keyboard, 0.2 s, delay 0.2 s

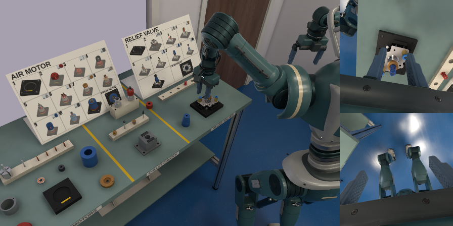R 622 678 1052, 0 100 0, 99 0 11, 110. L 189 808 960, 0 100 0, -68 0 73, 35. Base. Camera 920, 4 70 72, 100 -5 0

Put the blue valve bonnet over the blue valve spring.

L> a7 f2 s9 q8 z3
